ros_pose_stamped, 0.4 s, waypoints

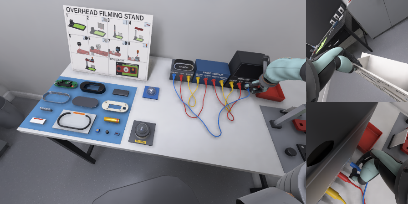R 453 -598 832, 45 32 -84, -32 -82 -48, 3, tips 16 27 90, 16 47 92, 6 38 53. L -130 630 768, 0 -1 -100, -1 -100 1, 0, tips -1 -44 100, 16 -36 100, 5 -51 107. Base. Head -14 46. Camera 150 -20 1325, 55 -17 -82, -24 -97 4
right_pose: {position: {x: 0.4534, y: -0.5981, z: 0.8318}, orientation: {x: -0.934, y: 0.214, z: -0.191, w: 0.214}}
right_gripper: {position: 0.0025}
right_thumb: {thumb_x: 0.0160, thumb_y: 0.0273, thumb_z: 0.0899}
right_index: {index_x: 0.0159, index_y: 0.0469, index_z: 0.0917}
right_middle: {middle_x: 0.0056, middle_y: 0.0379, middle_z: 0.0530}
left_pose: {position: {x: -0.1298, y: 0.6295, z: 0.7678}, orientation: {x: 1.000, y: -0.003, z: -0.001, w: 0.005}}
left_gripper: {position: 0.0000}
left_thumb: {thumb_x: -0.0009, thumb_y: -0.0444, thumb_z: 0.0995}
left_index: {index_x: 0.0164, index_y: -0.0360, index_z: 0.1004}
left_middle: {middle_x: 0.0047, middle_y: -0.0505, middle_z: 0.1066}
base: {forward: 0.0000, left: 0.0000, turn_left: 0.000}
head: {pan: -0.250, tilt: 0.798}

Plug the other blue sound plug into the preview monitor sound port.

right_pose: {position: {x: 0.4608, y: -0.6009, z: 0.8319}, orientation: {x: -0.934, y: 0.214, z: -0.191, w: 0.214}}
right_gripper: {position: 0.0000}
right_thumb: {thumb_x: 0.0169, thumb_y: 0.0414, thumb_z: 0.0829}
right_index: {index_x: 0.0189, index_y: 0.0339, index_z: 0.0827}
right_middle: {middle_x: 0.0056, middle_y: 0.0375, middle_z: 0.0537}
left_pose: {position: {x: -0.1296, y: 0.6293, z: 0.7688}, orientation: {x: 1.000, y: -0.002, z: -0.002, w: 0.006}}
left_thumb: {thumb_x: 0.0149, thumb_y: -0.0587, thumb_z: 0.0935}
left_index: {index_x: 0.0171, index_y: -0.0346, index_z: 0.1000}
left_middle: {middle_x: 0.0040, middle_y: -0.0386, middle_z: 0.1007}
base: {forward: 0.0001, left: 0.0001, turn_left: 0.000}
